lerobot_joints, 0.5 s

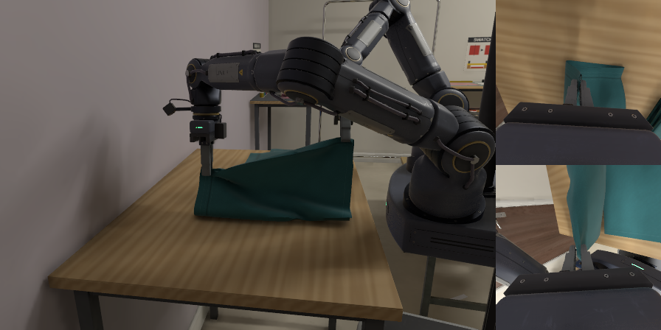R joints -15 32 37 114 10 29 26, 276 161 180, -16 68 -71, 16 -70 -70, 9. L joints 27 54 56 68 -67 91 41, 578 271 105, -3 11 -99, 23 -97 -11, 5. Torso joints 430. Base. Camera 146 1020 381, 38 -88 -30, -92 -39 -2
{"right_j1.pos": -15.4, "right_j2.pos": 31.7, "right_j3.pos": 36.5, "right_j4.pos": 114.2, "right_j5.pos": 9.6, "right_j6.pos": 28.9, "right_j7.pos": 26.4, "right_grip.pos": 8, "left_j1.pos": 27.3, "left_j2.pos": 54.3, "left_j3.pos": 56.3, "left_j4.pos": 68.2, "left_j5.pos": -66.8, "left_j6.pos": 91.4, "left_j7.pos": 40.5, "left_grip.pos": 5, "t1.pos": 430.1, "forward.pos": 0.0, "left.pos": 0.0, "turn_left.pos": 0.0}

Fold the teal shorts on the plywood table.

{"right_j1.pos": -4.4, "right_j2.pos": 33.2, "right_j3.pos": 39.9, "right_j4.pos": 120.2, "right_j5.pos": 10.8, "right_j6.pos": 25.5, "right_j7.pos": 16.8, "right_grip.pos": 5, "left_j1.pos": 17.2, "left_j2.pos": 58.5, "left_j3.pos": 49.0, "left_j4.pos": 65.2, "left_j5.pos": -73.2, "left_j6.pos": 96.7, "left_j7.pos": 45.4, "left_grip.pos": 0, "t1.pos": 430.2, "forward.pos": 0.0, "left.pos": 0.0, "turn_left.pos": 0.0}
